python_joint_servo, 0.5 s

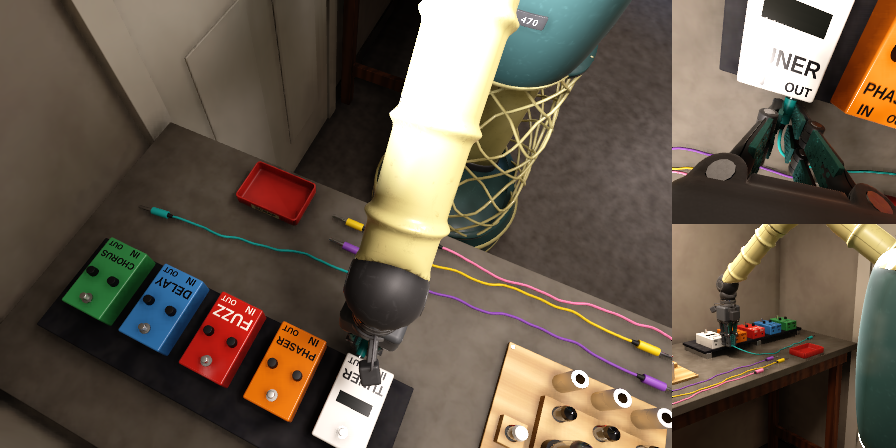R joints 131 -12 2 83 9 -47 7, 851 -74 927, 0 0 -100, -4 -100 0, 13. Torso joints 605. Camera 1003 -72 1575, -42 -17 -89, -39 92 1
arm.servo_j([2.285, -0.213, 0.038, 1.455, 0.152, -0.823, 0.126])
arm.gripper.move(0.013)
torso.move(0.605)

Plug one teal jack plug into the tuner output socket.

arm.servo_j([2.272, -0.212, 0.034, 1.434, 0.150, -0.830, 0.127])
arm.gripper.move(0.000)
